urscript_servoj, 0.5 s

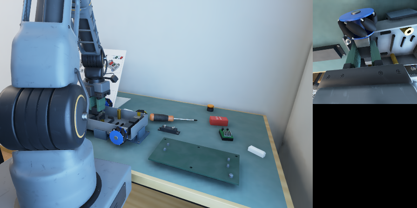R joints -21 24 114 0 42 28, 443 145 73, 0 0 -100, -12 -99 0, 26. Torso joints 511. Base. Camera -190 -256 362, 91 23 -35, 26 -97 3
servoj([-0.3618, 0.4136, 1.9972, 0.0012, 0.7336, 0.4839])
rq_move(185)
set_torso([0.511])
set_base([0.000, 0.000, 0.0000])

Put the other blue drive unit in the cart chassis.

servoj([-0.3602, 0.4383, 2.0020, 0.0007, 0.7018, 0.4828])
rq_move(255)
set_base([0.000, 0.000, 0.0001])
